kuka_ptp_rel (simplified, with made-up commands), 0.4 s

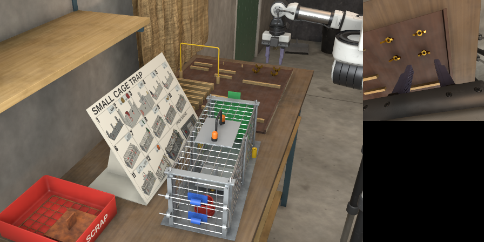R joints 104 93 -82 106 -85 97 -87, 547 -373 83, 0 1 -100, -100 1 0, 46. Torso joints 576. Base. Camera 265 1237 732, 35 -78 -51, -92 -40 -2

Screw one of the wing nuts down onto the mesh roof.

PTP_REL {A1 0.32, A2 -1.61, A3 -2.29, A4 -0.14, A5 -2.21, A6 -1.75, A7 -0.74}
